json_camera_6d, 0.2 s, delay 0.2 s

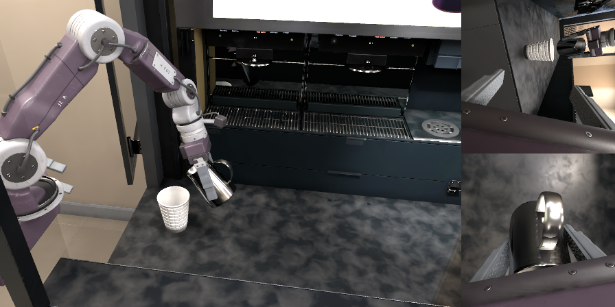R -47 89 1102, 29 90 33, -3 36 -93, 82. L -473 73 1192, 95 32 -2, 16 -54 -83, 110. Camera 857, -1 -83 -56
{"right": {"position": [-0.047, 0.089, 1.102], "rotation": [0.956, -0.265, -0.128, -0.026, 0.358, -0.933], "gripper": 0.082}, "left": {"position": [-0.473, 0.073, 1.192], "rotation": [0.279, -0.780, 0.561, 0.161, -0.538, -0.828], "gripper": 0.110}}

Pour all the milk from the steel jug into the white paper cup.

{"right": {"position": [-0.055, 0.087, 1.107], "rotation": [0.936, -0.334, -0.111, 0.013, 0.349, -0.937], "gripper": 0.072}, "left": {"position": [-0.473, 0.073, 1.192], "rotation": [0.279, -0.780, 0.560, 0.162, -0.537, -0.828], "gripper": 0.110}}
